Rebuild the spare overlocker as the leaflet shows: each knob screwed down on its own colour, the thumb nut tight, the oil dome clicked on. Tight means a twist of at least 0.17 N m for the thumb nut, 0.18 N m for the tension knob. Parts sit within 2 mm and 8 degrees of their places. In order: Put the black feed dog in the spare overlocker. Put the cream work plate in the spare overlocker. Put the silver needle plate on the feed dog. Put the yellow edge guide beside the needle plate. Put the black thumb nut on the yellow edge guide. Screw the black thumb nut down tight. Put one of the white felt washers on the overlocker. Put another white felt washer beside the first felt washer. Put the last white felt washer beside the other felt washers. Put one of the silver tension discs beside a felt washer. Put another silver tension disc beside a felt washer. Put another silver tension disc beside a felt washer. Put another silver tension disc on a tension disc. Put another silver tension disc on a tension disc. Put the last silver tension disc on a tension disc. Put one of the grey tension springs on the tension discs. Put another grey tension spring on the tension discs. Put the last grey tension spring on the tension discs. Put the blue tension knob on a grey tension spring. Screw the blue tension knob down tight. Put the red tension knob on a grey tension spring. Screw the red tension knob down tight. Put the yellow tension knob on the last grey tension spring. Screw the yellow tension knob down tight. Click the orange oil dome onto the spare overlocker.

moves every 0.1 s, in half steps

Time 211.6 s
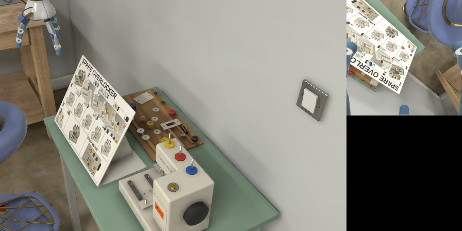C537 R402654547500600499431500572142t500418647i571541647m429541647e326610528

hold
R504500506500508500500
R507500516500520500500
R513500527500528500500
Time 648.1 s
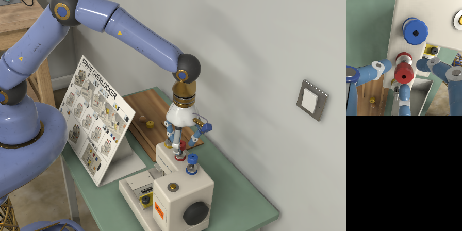C537 R514690469500600500402500479043t500470646i526514646m475515646e441600491

R498456504500494500500t500505499i492496498m508495498
R496460510500482500500t500501500i499500500m501499500
R493474518500470500500t500504499i494497498m506497498
R491484528500464500500t500499501i502502501m497502501
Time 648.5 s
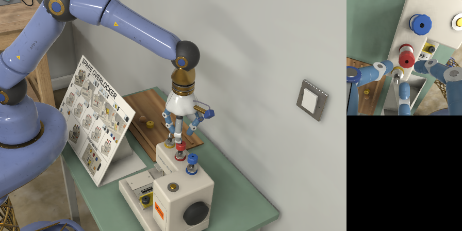C537 R513683472501600500407501463034t500473645i521512645m479512645e437597492

R491490534500462500500
R491496536500462500500
R490502540500462502500
R488508544500464500500
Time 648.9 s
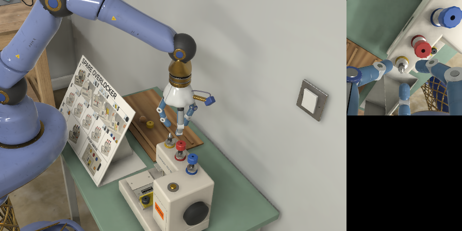C537 R511682481501600499422500438039t500472646i524514646m476514646e434595493

R488512548500462500500
R486516546500462500500
R488520544500462500500
R488522544500462500500e498498502
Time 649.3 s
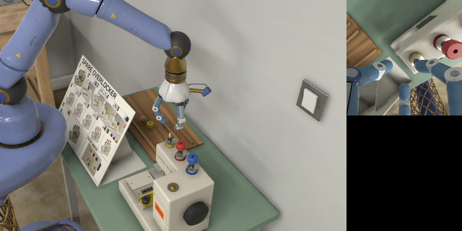C537 R508686491501600499443500418040t500472646i524514646m476514646e432594496

R488524546500462500500e498498500
R486524548500464500500
R488526552502464500500
R488528550502462500500
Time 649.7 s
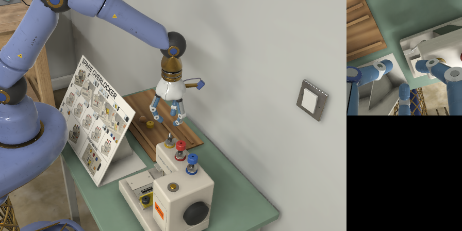C537 R506692502501600500469500405040t500472646i524514646m476514646e432593497

R488530546500462500500
R488528546500462500500
R484530547500462500500
R484532549500462500500
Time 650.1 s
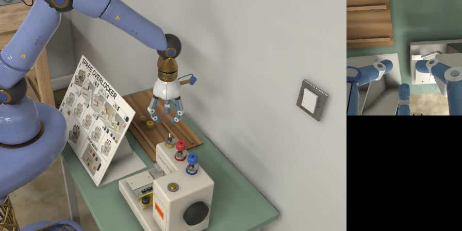C537 R503699512501600500498500400040t500472647i524514646m476514646e434594500

R486532552500464500500
R486532552502464500500
R486534550502462500500
R486534548500462500500
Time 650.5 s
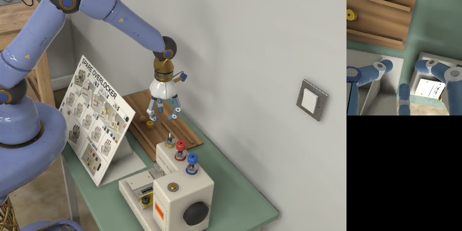C537 R500707524501600501526500404040t500472646i524514646m476514646e436596503

R486534546500462500500
R486532546500462500500
R486532548500462500500
R486532548502462500500
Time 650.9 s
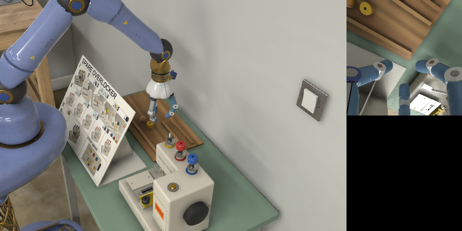C537 R497714535500600500554500416040t500472646i524514646m476514646e440600507

R486532546502464500500e518516509
R486532546500464498500e518518511
R488534546500462498500e517520517
R486534546500462500500
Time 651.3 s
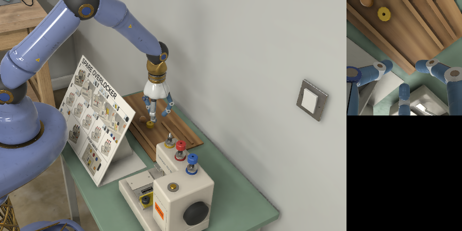C537 R494722545501600501575500434040t500472646i524514646m476514646e444604510

R486532548502462500500
R484532547502462500500
R482532545500464500500
R484534541500464500500
